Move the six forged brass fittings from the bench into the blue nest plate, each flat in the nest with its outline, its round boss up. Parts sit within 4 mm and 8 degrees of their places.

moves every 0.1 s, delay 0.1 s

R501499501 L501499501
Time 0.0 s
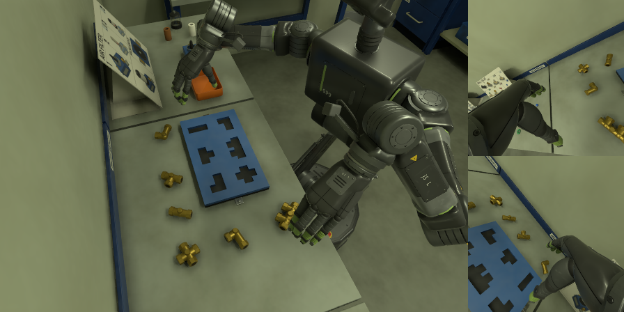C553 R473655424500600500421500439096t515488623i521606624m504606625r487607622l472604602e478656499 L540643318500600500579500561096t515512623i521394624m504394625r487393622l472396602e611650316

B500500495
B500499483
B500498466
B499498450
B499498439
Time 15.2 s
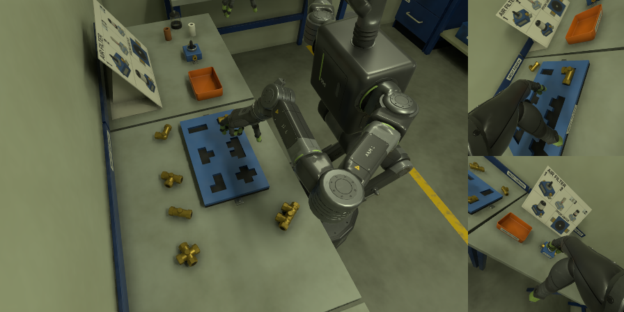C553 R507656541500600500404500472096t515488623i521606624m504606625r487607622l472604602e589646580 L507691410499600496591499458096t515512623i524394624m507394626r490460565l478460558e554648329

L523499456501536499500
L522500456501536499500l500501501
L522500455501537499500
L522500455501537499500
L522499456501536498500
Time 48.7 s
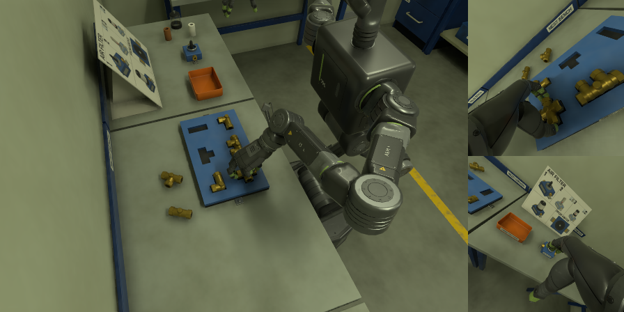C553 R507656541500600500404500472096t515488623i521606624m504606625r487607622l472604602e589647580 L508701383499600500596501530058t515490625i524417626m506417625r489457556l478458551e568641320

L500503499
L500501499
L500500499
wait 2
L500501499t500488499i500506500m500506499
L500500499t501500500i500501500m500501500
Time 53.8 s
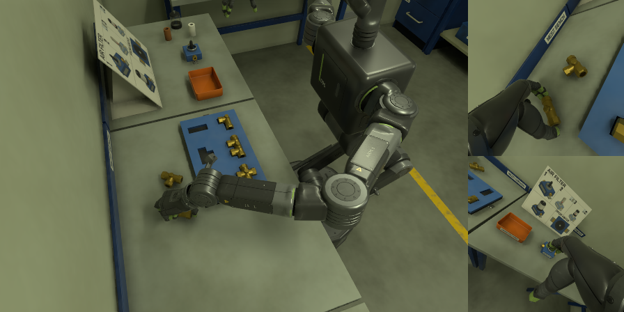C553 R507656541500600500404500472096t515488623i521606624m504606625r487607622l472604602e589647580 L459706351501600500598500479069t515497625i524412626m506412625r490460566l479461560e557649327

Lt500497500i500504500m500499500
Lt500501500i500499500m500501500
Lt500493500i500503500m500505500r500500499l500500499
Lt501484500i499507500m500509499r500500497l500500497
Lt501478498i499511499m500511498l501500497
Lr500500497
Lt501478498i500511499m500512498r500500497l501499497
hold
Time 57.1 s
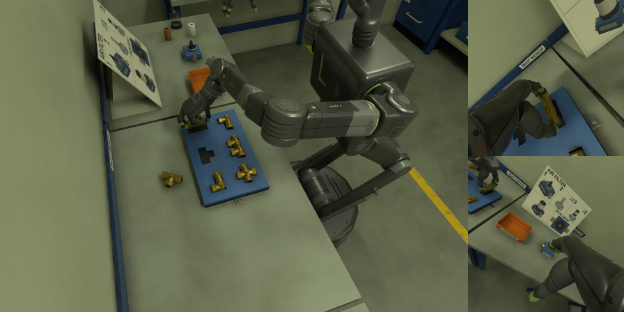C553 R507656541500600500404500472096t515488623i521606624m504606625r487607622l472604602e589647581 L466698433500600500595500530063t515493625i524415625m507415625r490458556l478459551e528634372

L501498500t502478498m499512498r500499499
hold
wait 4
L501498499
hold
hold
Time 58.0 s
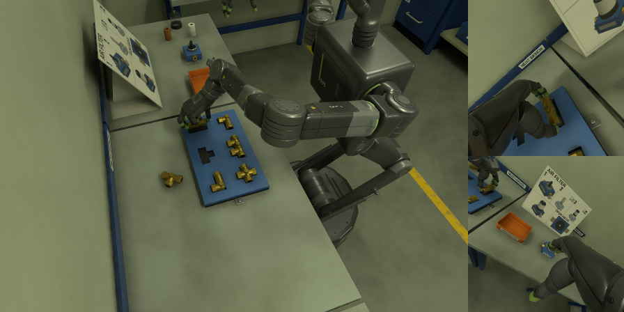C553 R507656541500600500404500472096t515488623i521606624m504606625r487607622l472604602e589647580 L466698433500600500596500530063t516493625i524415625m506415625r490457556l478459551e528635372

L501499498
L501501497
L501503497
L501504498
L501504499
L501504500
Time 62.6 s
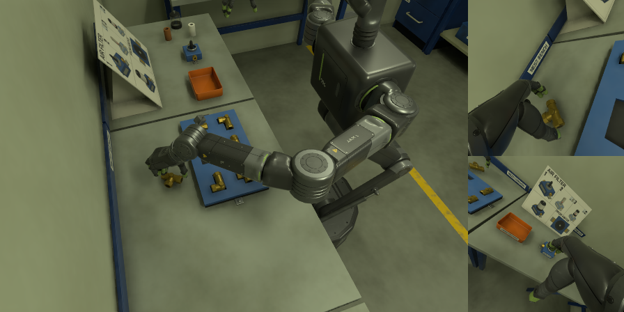C553 R507656541500600500404500472096t515488623i521606624m504606625r487607622l472604602e589646580 L449700383500600500595500470081t515502625i524405625m506405625r490460566l478461559e542646341

L501513499
L501512499
L500508499
L500505499
hold
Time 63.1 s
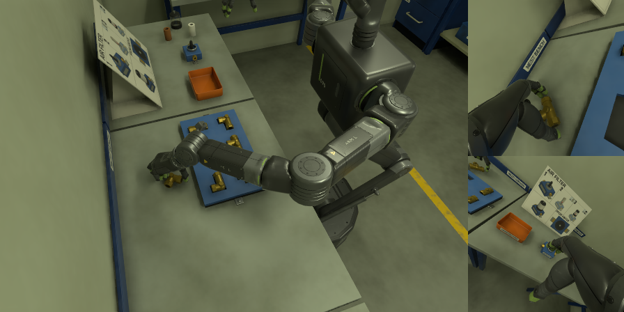C553 R507656541500600500404500472096t515488623i521606624m504606625r487607622l472604602e589647580 L449706382500600500595500470081t515502625i524405625m506405625r490460566l478461559e542649341

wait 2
Lt500496500i500505500m500505500
hold
Lt500496500i500505500m500505500
Lt500497500i500505500m500505500
Lt500497500i500505500m500505500
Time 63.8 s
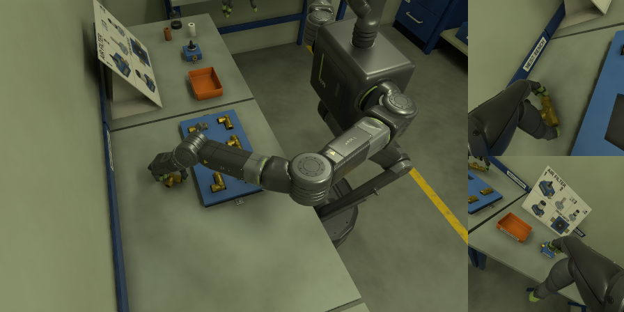C553 R507656541500600500404500472096t515488623i521606624m504606625r487607622l472604602e589647580 L448706382500600500595500470073t515498625i524410625m506410625r490460566l478461559e542649341

Lt500497500i500505500m500505500
Lt500497500i500501500m500505500
L501500499t499500500m500499500
Lt500492500i499505500m500504499
Lt501482500i499510500m500508499r500500497l501500498
Lt501475498i499513500m500513498
Li499513499r500500497l501499497
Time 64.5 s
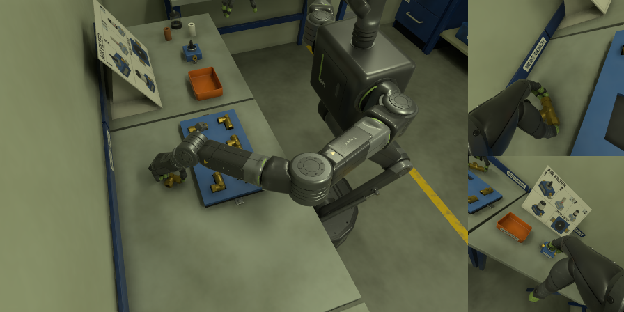C553 R507656541500600500404500472096t515488623i521606624m504606625r487607622l472604602e589647580 L448706382500600500595500470063t515493625i524415625m506415625r490460564l479461558e542649341

Lt501476497i499514499m500513498r500500497
Ll500500498
Li499513499r500500497l500500498
L501498499r500500497l500500498
L501495499
L501489500r500499498l500499498
L502479501
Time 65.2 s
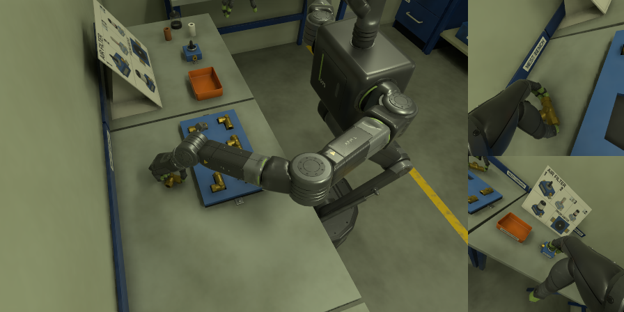C553 R507656541500600500404500472096t515488623i521606624m504606625r487607622l472604602e589647580 L449706382500600500595500470062t515493625i524416626m507415625r491460559l479460554e542649341

L504472502500499500500
L506473503500494500500m499512498r499499499l500499498
L507478505500488500500
L507484505500482500500e501480502
L508488506500476500500r500499499e499479505
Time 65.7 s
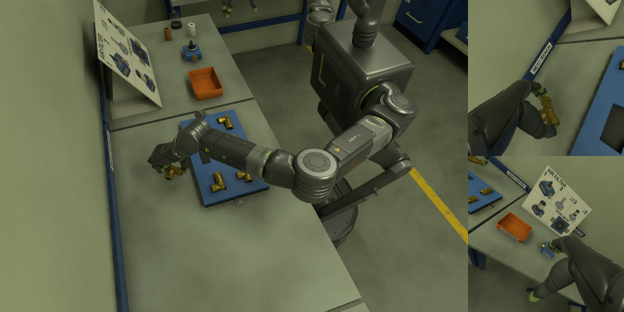C553 R507656541500600500404500472096t515488623i521606624m504606625r487607622l472604602e589647580 L450696384500600500598500478062t515493625i524416626m506415625r490459557l478458551e543643340

L510489508500471500500e497480509
L513491509500467500500e493483513
L514492510500464500500e490484518
L515497510500463500500e487488522
L514495511500463500500e485490526
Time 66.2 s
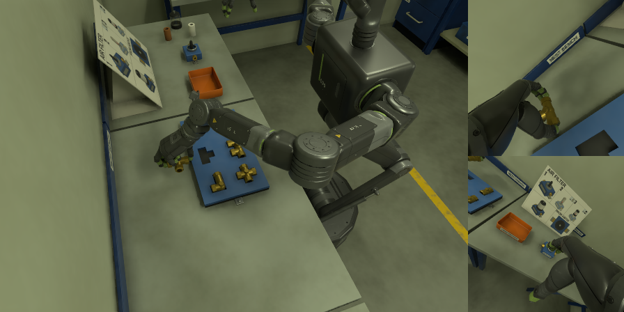C553 R507656541501600500404501472096t515488623i521606624m504606625r487607622l472604602e588647580 L456692388500600500596500529062t515493625i523416626m506415625r490458556l478458551e541634345

L515498511500463500500e484494528
L515499511500463499500e483497531
L514497511500463499500e484498533
L515498511500463499500e485501533
L516499511500463499500e486503532
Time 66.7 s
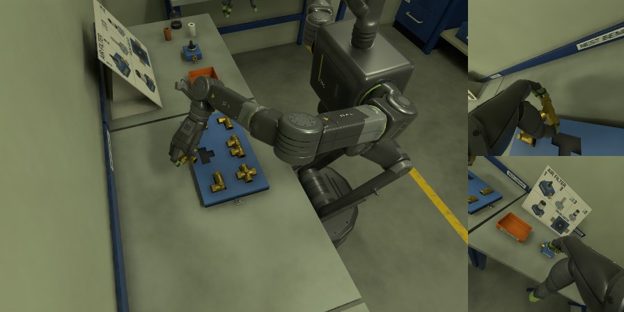C553 R507656541500600500404500472096t515488623i521606624m504606625r487607622l472604602e588647580 L462691394500600500559500581062t515493625i523416626m506415625r490458556l478458551e534631359

L516501511500463499500e487507531
L515500510500464499500e489503531
L514500510500466500500e491501530
L513504509500468500500e492509524
L511506508500475500500e493516517
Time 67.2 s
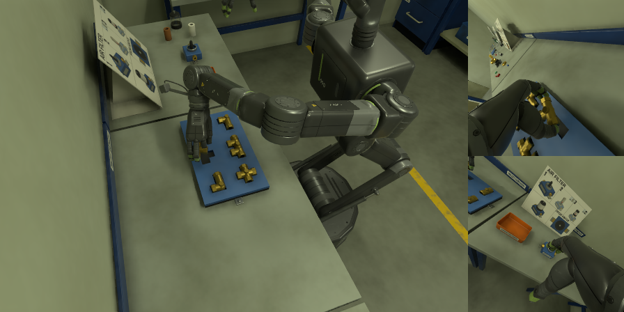C553 R507656541500600500404500472096t515488623i521606624m504606625r487607622l472604602e588647580 L470692400500600500499500600062t515493625i523416626m506415625r490458556l478458551e528633373

L510510506500481499500e495516512
L506510503500489500500e497510508
L504511501501495500500e498507504
L502506500
hold
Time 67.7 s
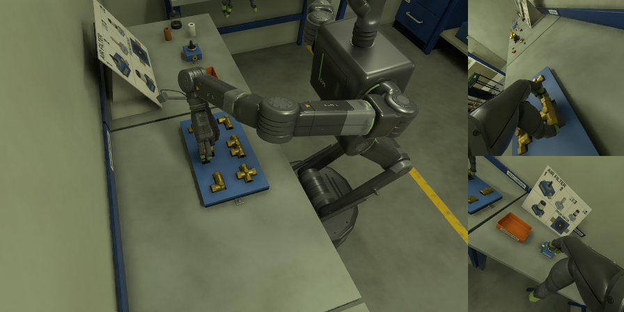C553 R507656541500600500404500472096t515488623i521606624m504606625r487607622l472604602e589646581 L473697403500600500470500595062t515493625i523416626m506415625r490458556l478458551e526639378

hold
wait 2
L501500499499500498500
L500502498
L500504498500501498500
L500504499
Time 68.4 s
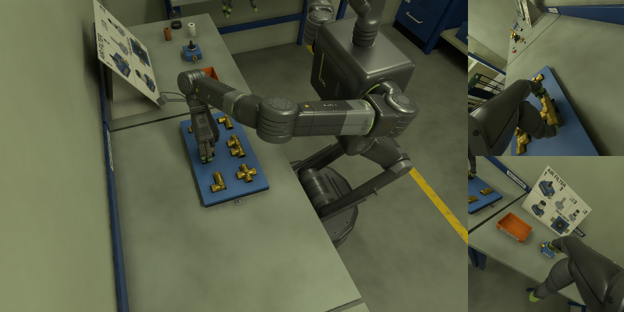C553 R507656541500600500404500472096t515488623i521606624m504606625r487607622l472604602e589646580 L473699402502600499470501595062t515493625i523416626m506415625r490458556l478458551e526640379

L501505499500500500500
L501504500
L501504500
L500503499
L500502499e499508500
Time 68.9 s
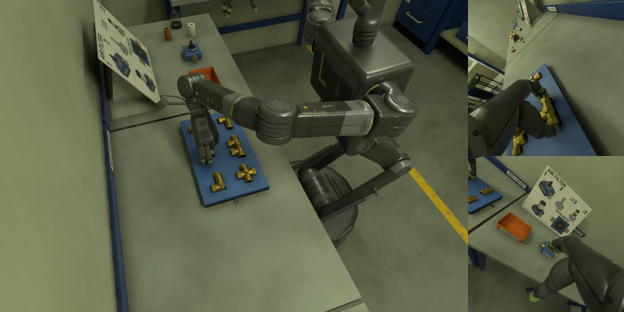C553 R507656541500600500404500472096t515488623i521606624m504606625r487607622l472604602e589646580 L473702402502600499470501595062t515493625i523416626m506415625r490458556l478458551e525642380

L501501499
L501501499
L501501499
hold
hold
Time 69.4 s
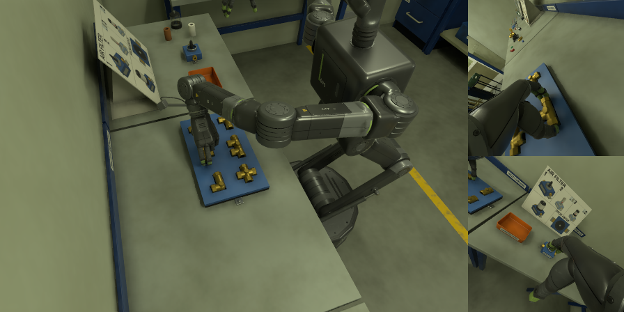C553 R507656541500600500404500472096t515488623i521606624m504606625r487607622l472604602e589647580 L473703402502600500470501595062t515493625i523416625m506416625r490458556l478458551e525644379

hold
Lt500487500i500506500m500506499
Lt501500500i500501500m500501500
L501500499t500501500i500499500m500499500
L501498500t500502500i500498500m500498500
L501494500t500502500i500498500m500497500
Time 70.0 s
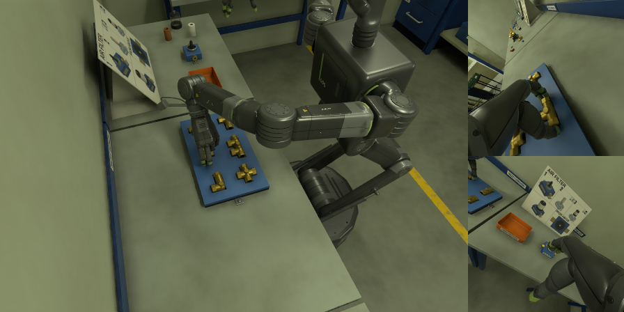C553 R507656541500600500404500472096t515488623i521606624m504606625r487607622l472604602e589647580 L473703402502600500470501595066t516495625i524414626m506414625r490458556l478458551e525644379

L501488500t500502500i500497500m500497500e500490503
L501476499t500506500i500492500m500492500r500500503l500501503e502478503
L503463497t500505500i500493500r500501504e505467502
L509452493500500501500r500503504l501502506e510458494
Re502500500 L515447487r500501505l500501503e515453487
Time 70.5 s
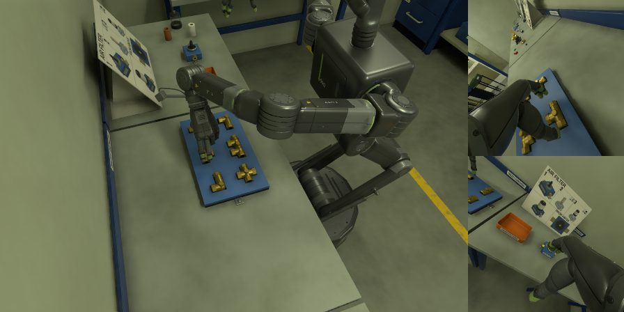C553 R507655542500600500404500472096t515488623i521606624m504606625r487607622l472604602e588647580 L474692402502600499470501595080t515501625i524406626m506406625r490459559l478459553e526636379

L523450481501500501500e520454478
L528455477r500499503l500500502e525454475
L531463475r500500502e528456477
L530472476500500500500r500500502e528460482
L522483482l500500502e522473489
